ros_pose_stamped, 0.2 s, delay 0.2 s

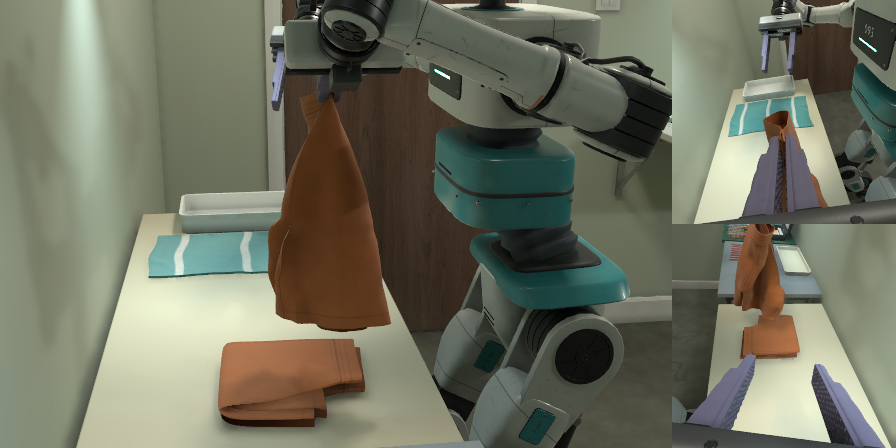R 382 -49 1101, 20 78 -59, 97 -25 0, 65. L 377 316 1176, 0 -88 -47, -100 0 0, 5. Base. Camera 512 1385 1344, -13 -94 -30, -99 13 0
right_pose: {position: {x: 0.3818, y: -0.0494, z: 1.1011}, orientation: {x: -0.705, y: -0.544, z: -0.360, w: 0.279}}
right_gripper: {position: 0.0654}
left_pose: {position: {x: 0.3767, y: 0.3161, z: 1.1763}, orientation: {x: 0.605, y: -0.606, z: 0.366, w: 0.363}}
left_gripper: {position: 0.0053}
base: {forward: 0.0000, left: 0.0000, turn_left: 0.000}

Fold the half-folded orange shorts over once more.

right_pose: {position: {x: 0.3825, y: 0.0312, z: 1.1363}, orientation: {x: -0.643, y: -0.562, z: -0.395, w: 0.340}}
left_pose: {position: {x: 0.3765, y: 0.3161, z: 1.1764}, orientation: {x: 0.604, y: -0.607, z: 0.367, w: 0.364}}
left_gripper: {position: 0.0000}
base: {forward: -0.0001, left: 0.0000, turn_left: 0.000}
